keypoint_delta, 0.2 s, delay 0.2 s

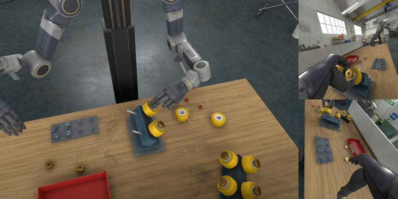R -515 716 507, 0 100 0, 86 0 -51, 96, tips 15 -12 123, 21 106 124, 4 106 125, -13 107 122, -28 104 102. L 25 744 614, -69 70 -18, 37 56 74, 37, tips 15 -21 124, 24 -73 126, 6 -73 125, -10 -40 66, -22 -39 59. Base. Camera 870, 0 76 65, 100 0 0

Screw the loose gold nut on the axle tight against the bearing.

R499501499 L501499498490494513511508487t500500500i500500500m500500500r500500500l500500500 B500500500
